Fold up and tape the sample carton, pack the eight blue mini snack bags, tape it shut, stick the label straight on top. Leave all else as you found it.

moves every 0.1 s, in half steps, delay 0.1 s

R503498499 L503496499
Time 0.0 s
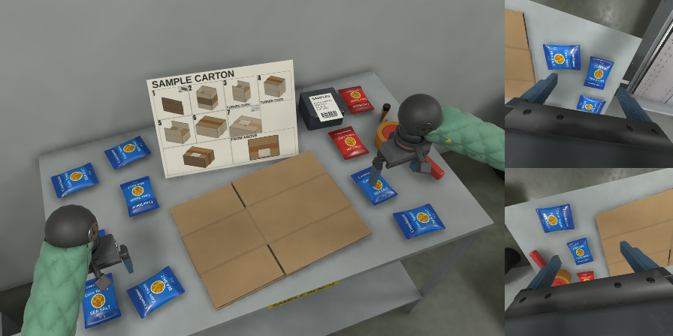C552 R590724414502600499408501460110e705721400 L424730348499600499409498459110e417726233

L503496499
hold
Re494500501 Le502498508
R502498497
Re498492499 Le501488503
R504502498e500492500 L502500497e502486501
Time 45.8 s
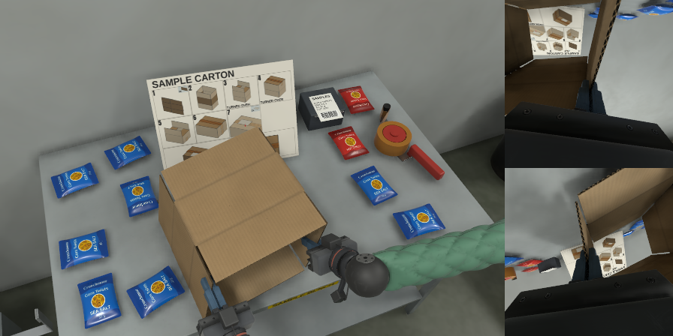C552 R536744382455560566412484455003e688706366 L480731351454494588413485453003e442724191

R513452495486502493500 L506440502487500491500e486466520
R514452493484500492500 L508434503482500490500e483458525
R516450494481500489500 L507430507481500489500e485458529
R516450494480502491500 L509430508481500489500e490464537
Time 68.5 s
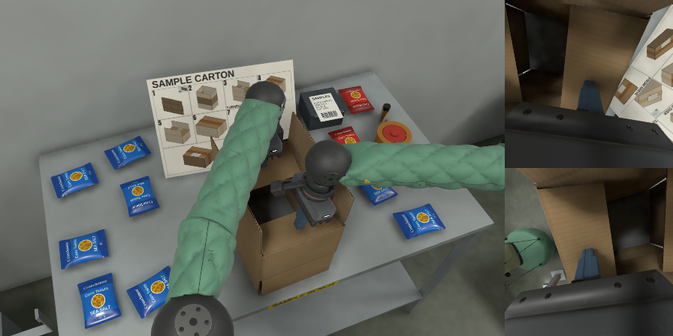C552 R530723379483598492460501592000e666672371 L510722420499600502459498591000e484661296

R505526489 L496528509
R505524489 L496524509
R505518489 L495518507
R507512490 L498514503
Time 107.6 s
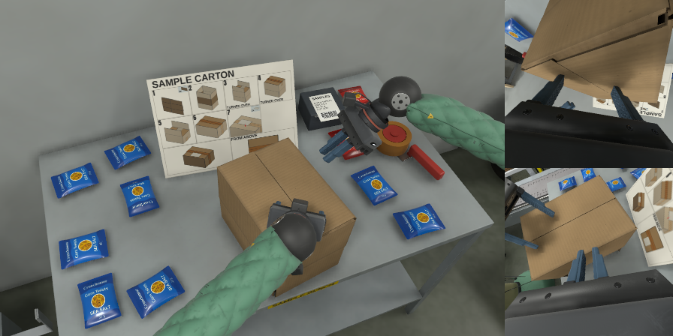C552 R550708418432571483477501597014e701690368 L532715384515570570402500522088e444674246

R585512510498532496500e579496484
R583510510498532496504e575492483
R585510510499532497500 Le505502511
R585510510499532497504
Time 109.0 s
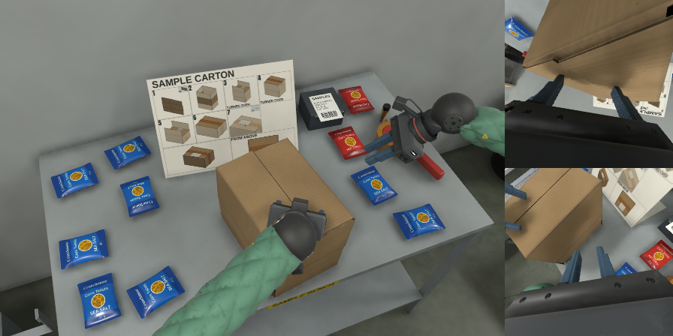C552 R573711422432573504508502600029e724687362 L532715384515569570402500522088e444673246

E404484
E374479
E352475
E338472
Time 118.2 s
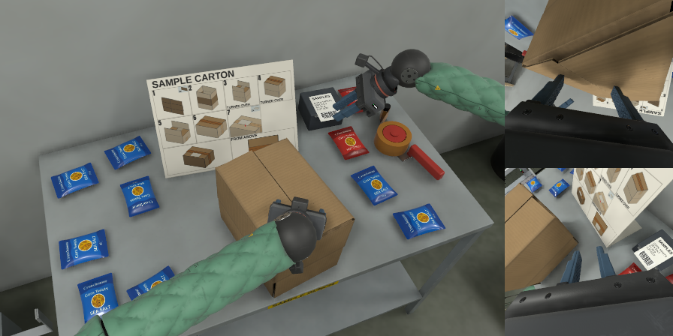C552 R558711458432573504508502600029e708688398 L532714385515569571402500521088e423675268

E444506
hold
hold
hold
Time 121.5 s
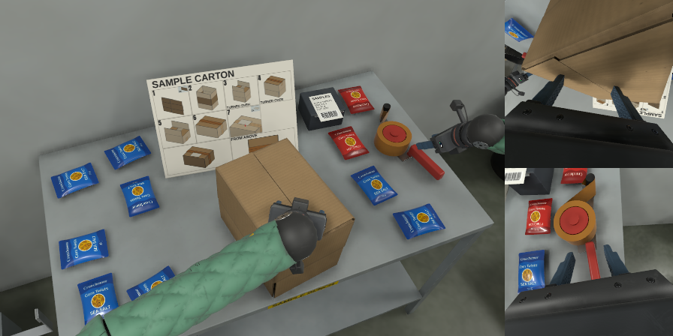C552 R636754470467579552585501553051e755690369 L532715385515570570402500521088e423676268

hold
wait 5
R495496497
hold
hold
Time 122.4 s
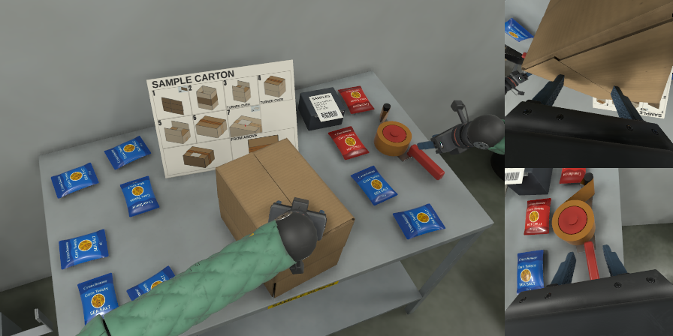C552 R635754470467579552585501553051e755690369 L532715385515570570402500521088e423676268

hold
R499500498
R497506497
R497514497
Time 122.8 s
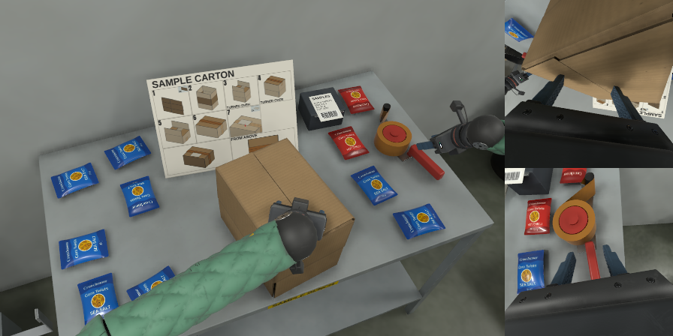C552 R635754469467579552585501553051e755690369 L532715385515570570402500521088e423676268

R495522497501502498503
R494530498
R492534498500502500496e480514513
R492534500e480512513
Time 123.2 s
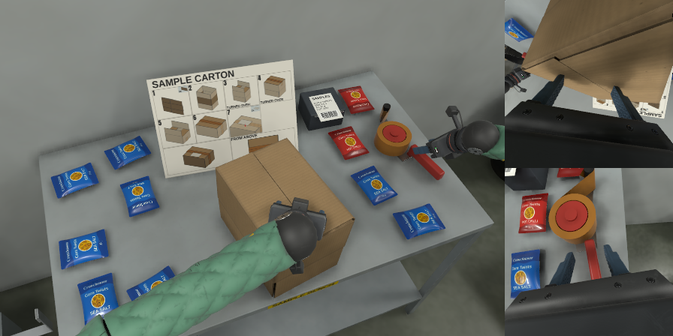C552 R634761469468579552585500552054e753693370 L532715385515570570402500521088e423676268

R491534502500500500492
R493538502
R494532507
R494526509
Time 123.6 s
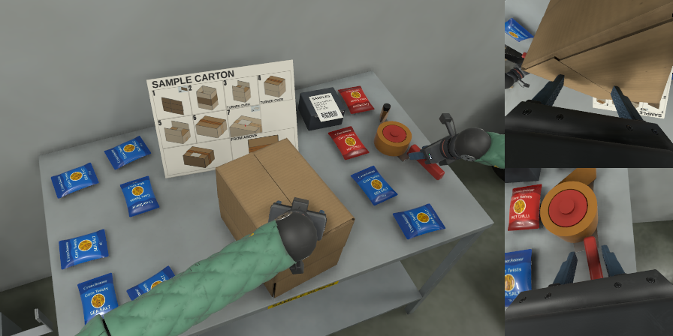C552 R633769471468579552585500552046e751695371 L532715385515570570402500521088e423676268

R492522506
R495516503
R498510501
R498504499
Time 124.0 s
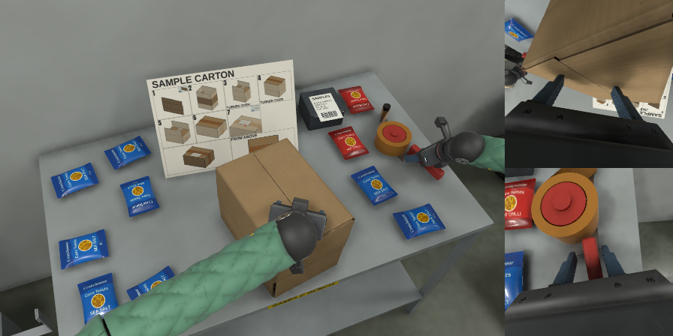C552 R632773472468579552585501552046e749697372 L532715385515570570402500521088e423676268

hold
R499496498
R499494498500500500460
R499496498500500500460
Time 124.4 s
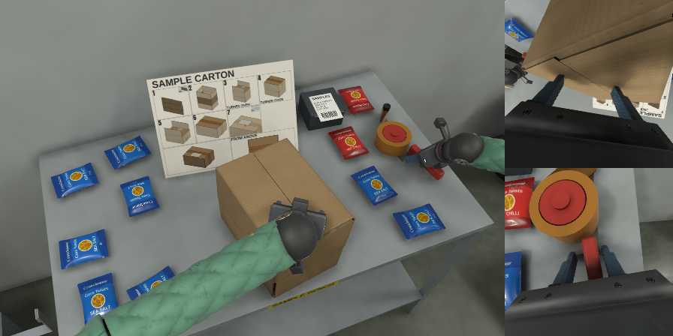C552 R632773472468579552585501552038e749698372 L532715385515570570402500521088e423676268

R499496498500500500462
hold
R499496498500500500500
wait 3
R499486498
R501474498
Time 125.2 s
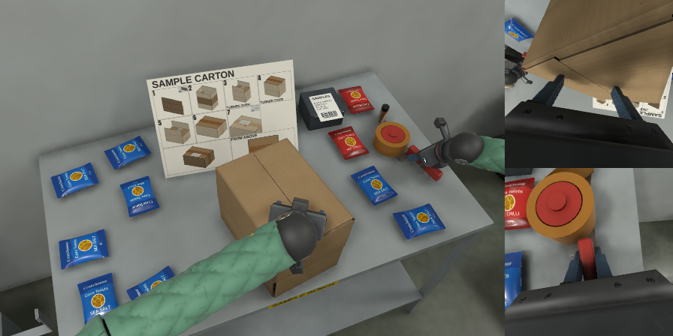C552 R632773472468579552585500552022e749697373 L532715385515570570402500521088e423676268

R499454498
R501442496
R503424495e506476502
R503414497501502502500e505472503
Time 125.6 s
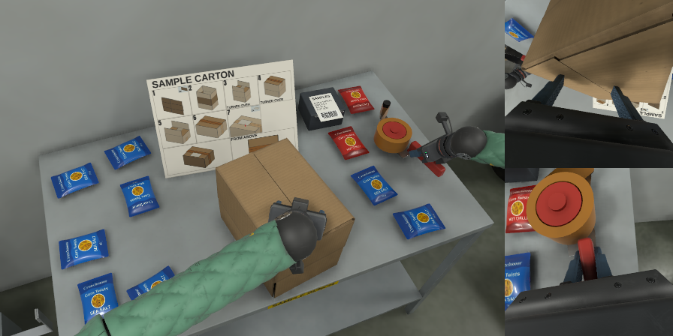C552 R632765472469580551585500552022e751694372 L532715385515570570402500521088e423676268

R489414495497506503500
R473422493491510504500
R455424492486512505500
R446428494482514506500
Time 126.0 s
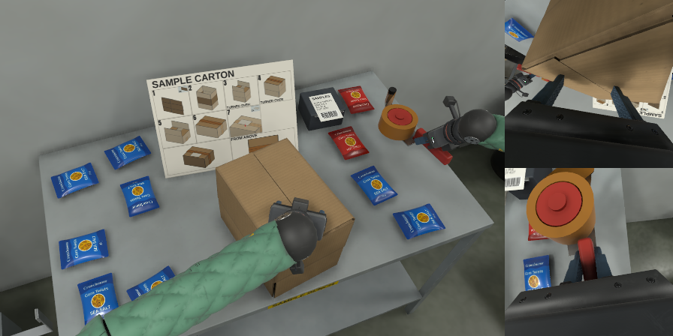C552 R629749471471582548588503547022e748689375 L532715385515570570402500521088e423676268

R444432493480518507500
R444436491478518506500
R444440491478518504500e438488546
R442442491480518505500e436486545
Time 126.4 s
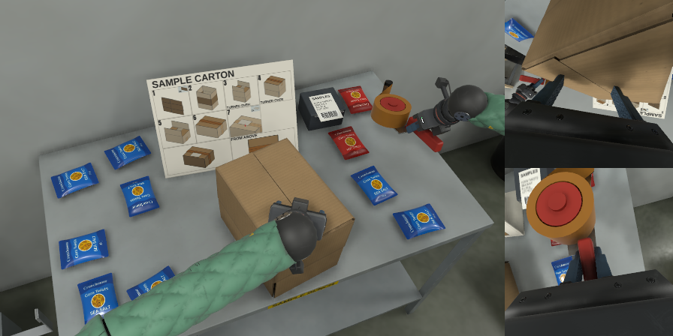C552 R618737469473589537593513535022e738687383 L532715385515570570402500521088e423676268

R444446493480518505500
R444446491480518507500
R442444493478518506500
R442446493478518504500
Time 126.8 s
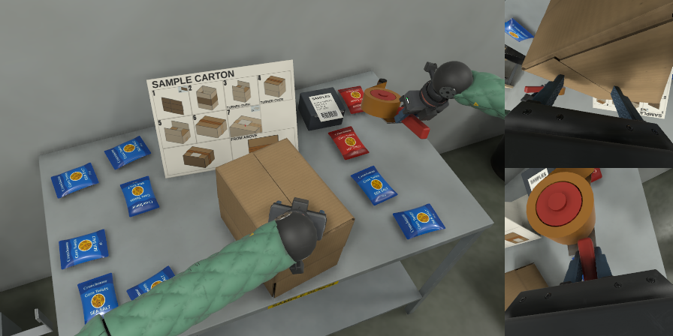C552 R607727468475593526596520519022e726684391 L532715385515570569402500521088e423676268

R440444492480518505500
R444446491480518505500
R444446491480518507500
R444444493480518507500
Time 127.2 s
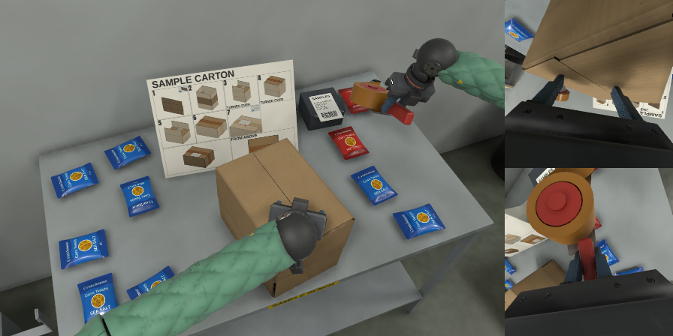C552 R595717466475596512597525502022e714682397 L532715385515570570402500521088e423676268

R442446493480518505500
R442442493478518504500
R442442493478518504500
R442444493478518504500
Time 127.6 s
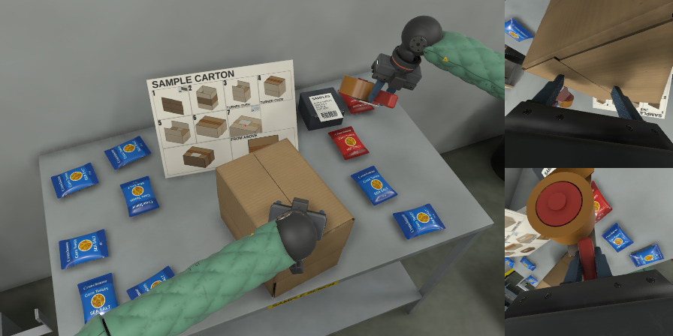C552 R584706465473596499595526485022e701679402 L532715385515570570402500521088e423676268

R442448491480518505500
R440446490480518505500
R442450491478518504500
R440452490478518506500
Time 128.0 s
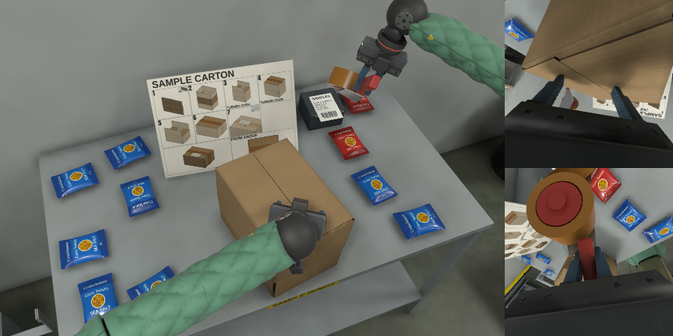C552 R572696463470595487592525469022e688675405 L532715385515570570402500521088e423676268

R440452492478520506500
R438454494480520505500
R436458493478520504500
R436462491478518504500
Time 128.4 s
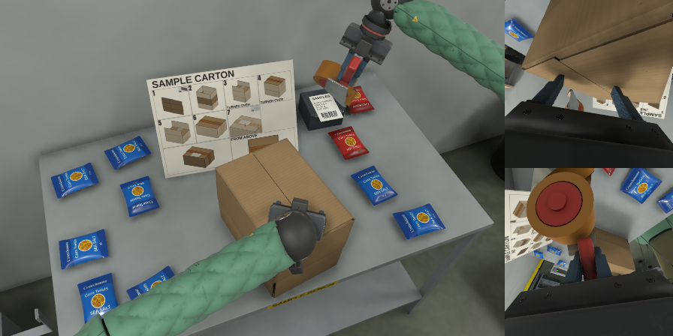C552 R559688461465590476585521452022e675673407 L532715385515570570402500521088e423676268

R434468491478518504500 L501508498
R432472492478518504500
R430478492478518504500
R426480489478518504500
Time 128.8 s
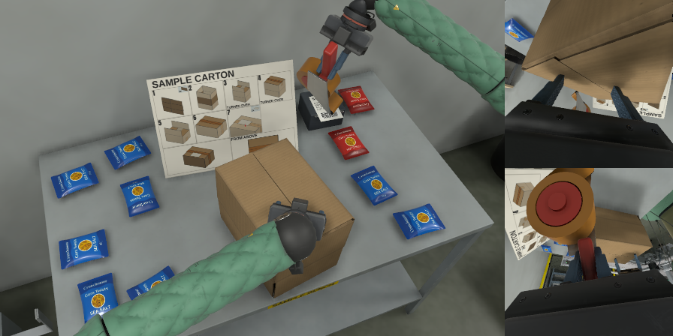C552 R544682460458584465578513439022e662672407 L532715385515570570402500521088e423676268

R425490486480520505500
R421498485478520504500
R421506485478518504500
R419506485478518504500
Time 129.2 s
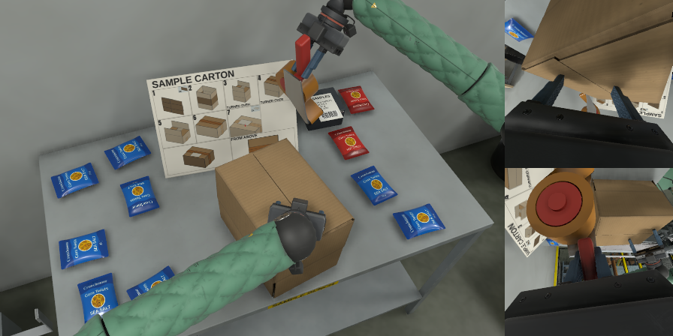C552 R528681457451577458569504428022e649674407 L532715384515570570402500521088e423676268

R417506484478518504500
R421502485478518504500
R419502485478518504500
R424500484480518505500
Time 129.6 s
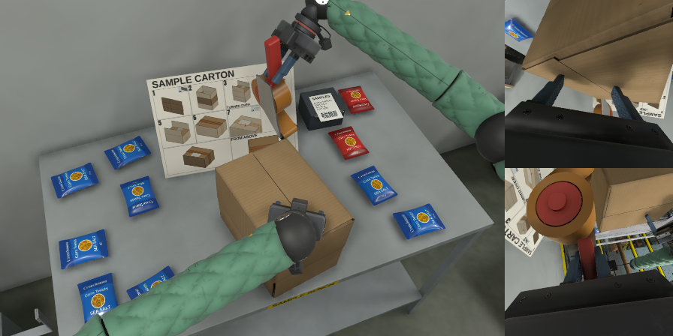C552 R510683454444568452559493420022e636677405 L532715384515570570402500521088e423676268

R425504478482514504500
R426506474487512503500
R440504469493508502500
R457498466
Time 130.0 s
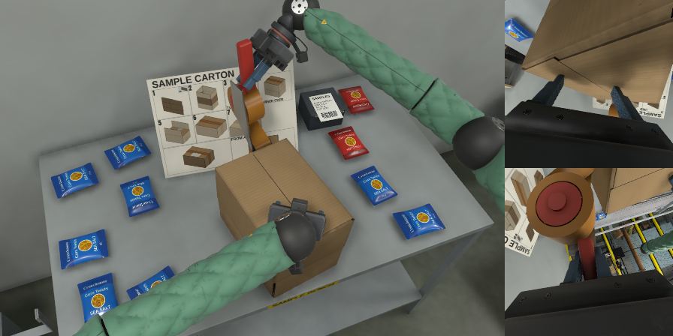C552 R493685450438561451551484416022e626679402 L532715384515570570402500521088e423676268

R471496469
R479496478
R492498490
hold
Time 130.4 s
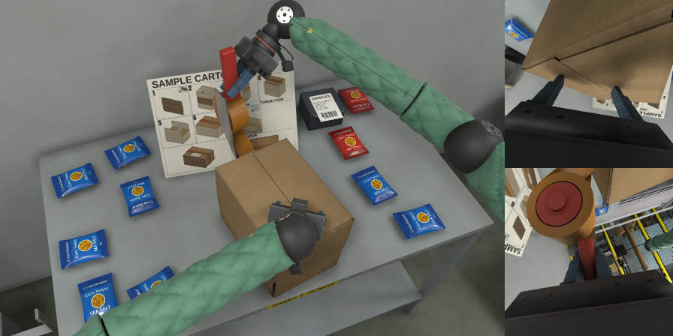C552 R487685444437560451551484415022e623679401 L532715384515570570402500521088e423676268

hold
R504494499
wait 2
R506494500
R508494500
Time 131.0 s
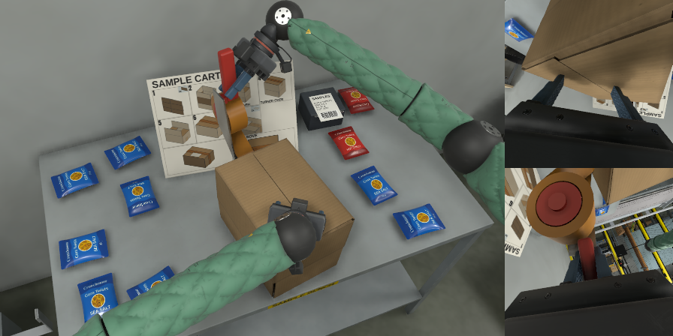C552 R487685444437560451551484415022e623679401 L532715384515570570402500521088e423676268

hold
hold
hold
R505496497
R508496494
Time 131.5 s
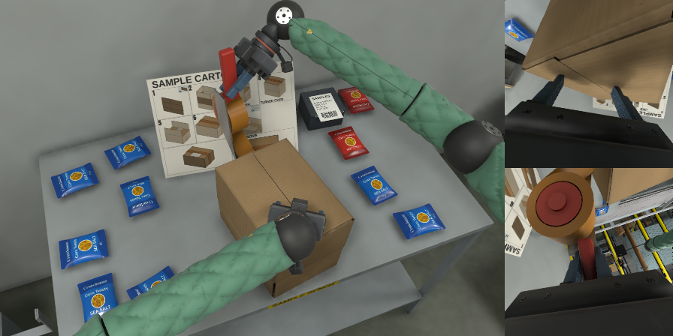C552 R487685444437560451551484415022e624679401 L532715384515570570402500521088e423676268

R509496490
R509494490
R509494490498500499500
R509494490
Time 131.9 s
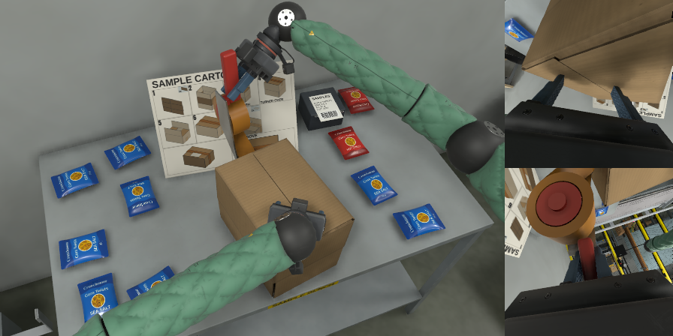C552 R489685443437560451551484415022e626680402 L532715384515570570402500521088e423676268

R507496489
R506494491
R508494494
R508494494
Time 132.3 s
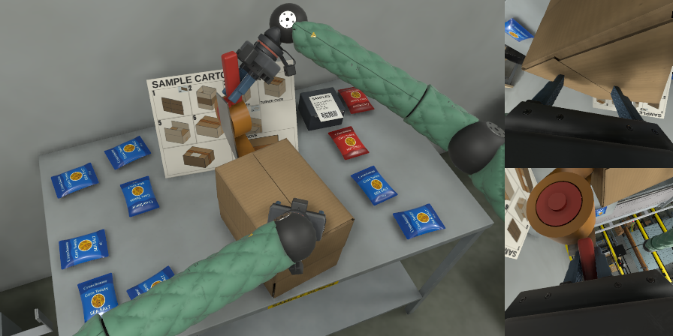C552 R489685441437560451551483415022e627681402 L532715384515570570402500521088e423676268

R508496494
R506496493
R506496493
R506496493
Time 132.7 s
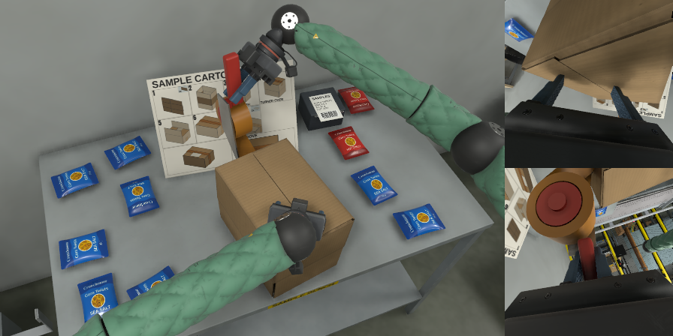C552 R490685441437560452551485415022e629682403 L532715384515570570402500521088e423676268

R508496494
R508496494
R506496491
R503496497498500499500 L502498499500500500500
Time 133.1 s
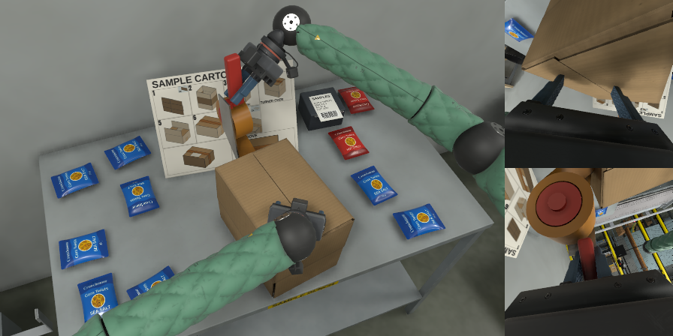C552 R490685440436561452551486415022e631682403 L532715384515570570402500521088e423676268

hold
hold
L502502499
hold
R504494499
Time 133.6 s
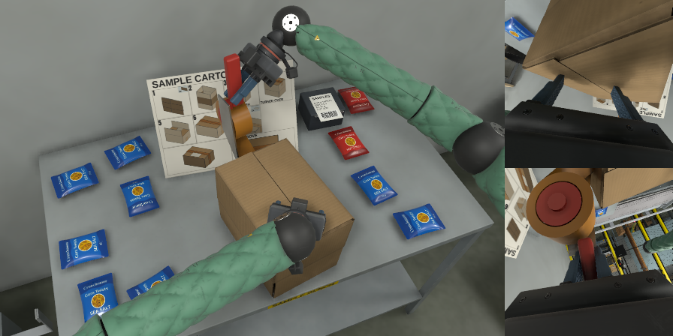C552 R490686440436560452551486415022e630682403 L532715384515570570402500521088e423676268

R504494499496498499500 L502504499
L502506499
L502508499
L502508499
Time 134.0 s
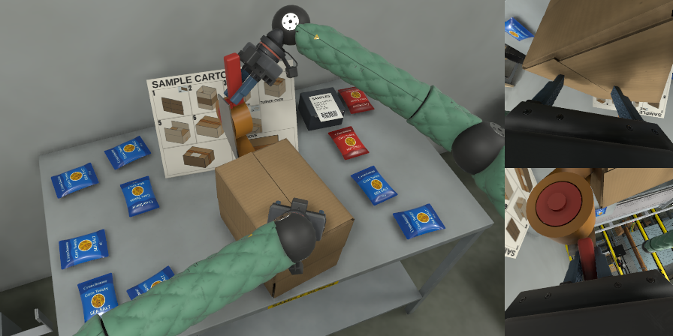C552 R490685440437560451551485415022e630682403 L532715384515570570402500521088e423676268

L502508499
hold
L502508499
L502510499
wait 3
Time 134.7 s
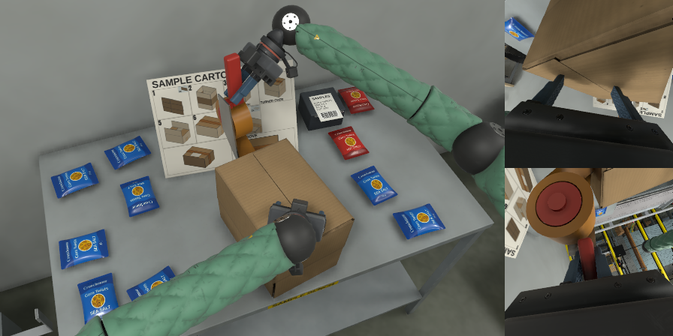C552 R490685440437560451551485415022e630682403 L532715384516569570402500522088e423677268

hold
R505496495
R506494491
R506492491497500497500
R506490493
R505488495
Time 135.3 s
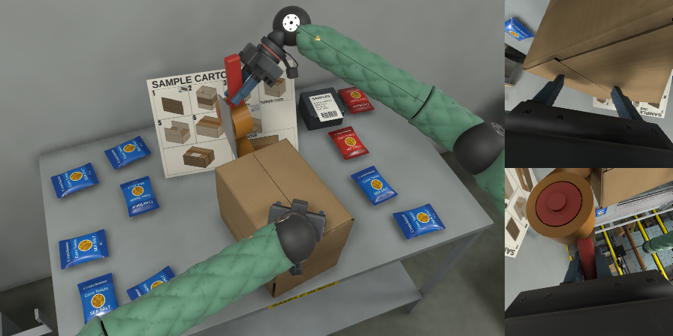C552 R490685440436561452551486415022e631682403 L532715384516569570402500522088e423677268

R507486496
R505482495
R505480495
R505478495
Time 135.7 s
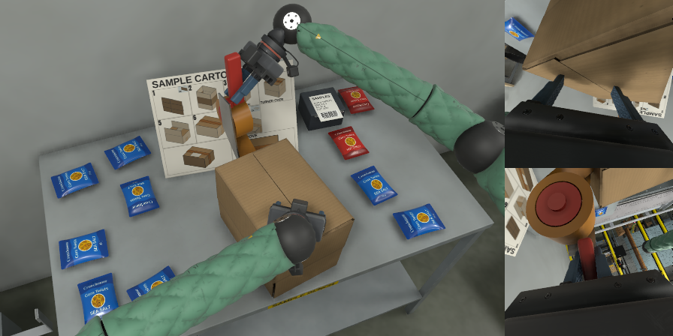C552 R490683440437561452551486415022e631681403 L532715384516569570402500522088e423677268

R505476497
R505476497
R505476495
R505476495
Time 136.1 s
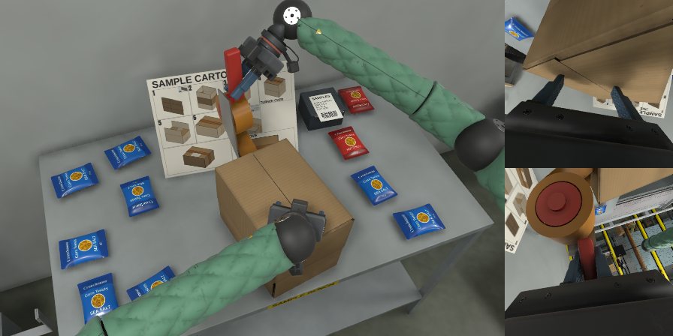C552 R490680440437561452551486415022e630679403 L532715384516569570402500522088e423677268

R505476497
R505480497
R505484497
R505486495
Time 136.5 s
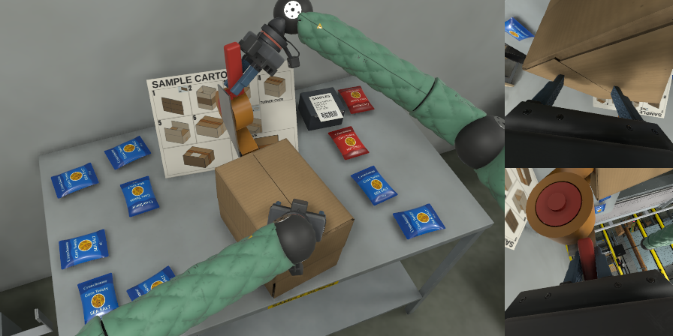C552 R490677440437561452551486415022e630677403 L532715384516569570402500522088e423677268

R505490495
hold
hold
R505488495
R503482495
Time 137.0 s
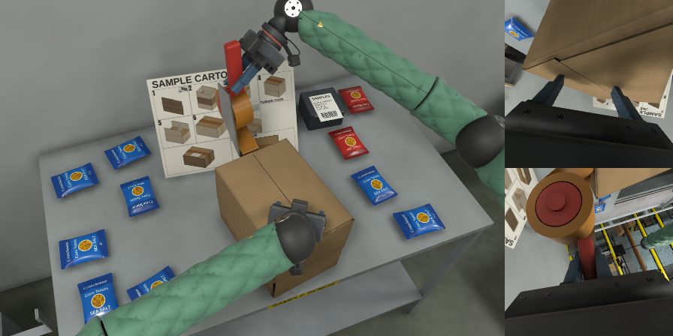C552 R491676440437561452551486415022e630677403 L532715384516569570402500522088e423677268

R506478493496500499500
R507476489498500499500
R509476488498500499500
R510476486500500500500
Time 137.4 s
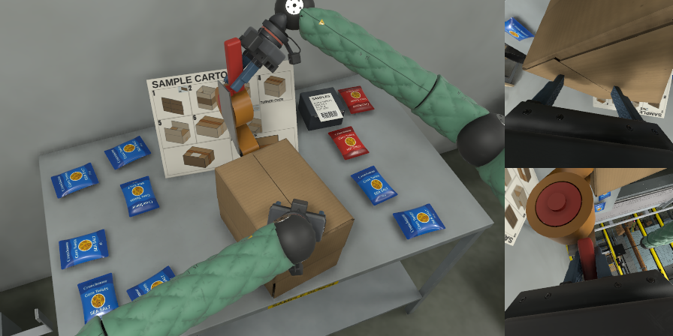C552 R491673439436561453551488415022e631675404 L532715384516569570402500522088e423677268

R513480483501500502500
R516482479505500503500
R518484478505498503500 L502510501
R519486476505498503500
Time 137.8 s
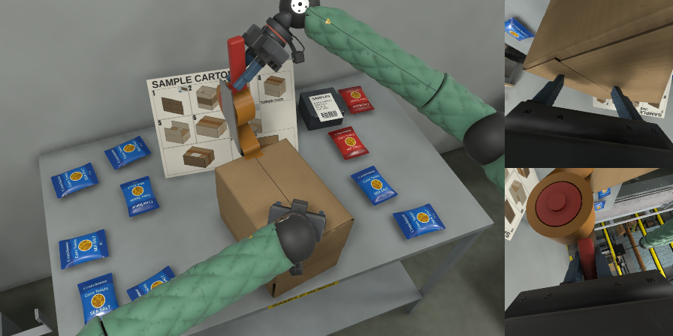C552 R493670435434561455551492414022e636676405 L532715384516569570402500522088e423677268

R519490476505500503500
R519490476509500506500
R520490472509500506500
R522492471509500505500
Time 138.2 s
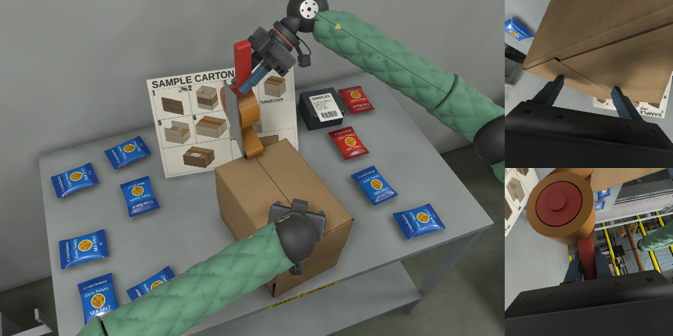C552 R496669430433561458552498414022e643677406 L532715384516569570402500522088e423677268

R521492466509500505500
R524492465509500506500
R524494463509500506500
R524494465507498506500
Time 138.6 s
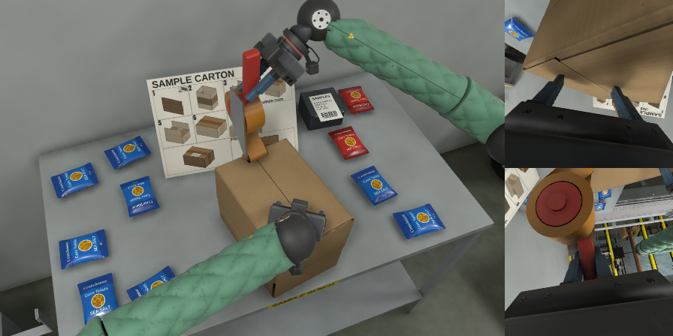C552 R500668424431561462551505414022e651679407 L532715384516569570402500522088e423677268

R520492470507498504500
R516494477505500503500
R512494487
hold
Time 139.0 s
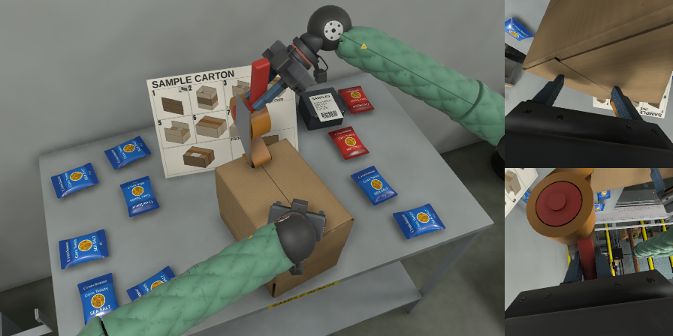C552 R503668418429561464551510415022e655680407 L532715384516569570402500522088e423677268

hold
hold
R504498501
R506500502502500501500
R506500500
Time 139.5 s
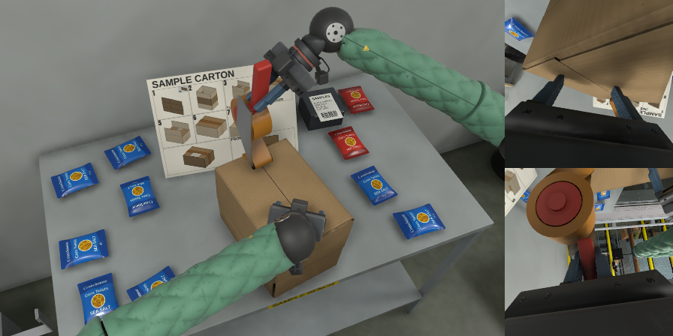C552 R503668418429561464551509415022e656680407 L532715384516569570402500522088e423677268

R507500496
R511502490504500501500
R513502483503500503500
R516502477503500503500 L502512499
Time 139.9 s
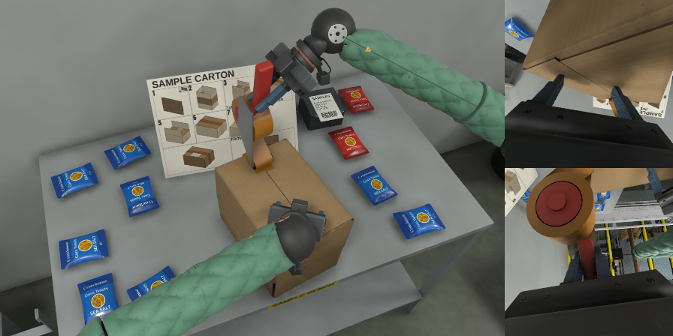C552 R504668417428561465551511415022e658681407 L532715384516569570402500522088e423677268

R517502476504500501500
R514502477504500501500
R514502479504500501500
R510502486
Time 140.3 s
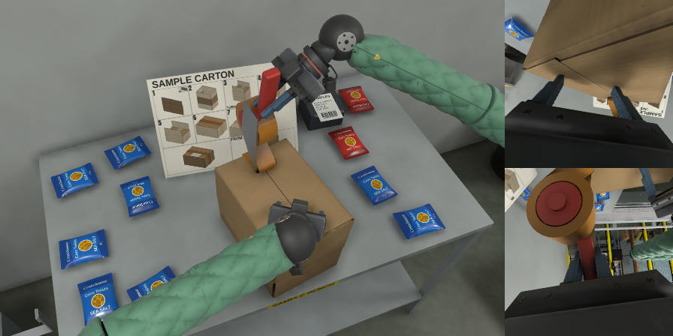C552 R507668413427560467551515415022e662681407 L532715384516569571402500522088e423677268

hold
R502502499500498500500 L500510500
hold
hold
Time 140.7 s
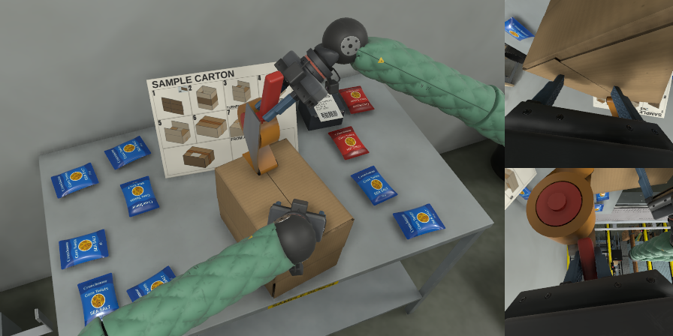C552 R508668412427560467551515415022e662682407 L532715384516569571402500521088e423677268

R503502497
R506502493502500501500
R509502488
R510502484504500501500
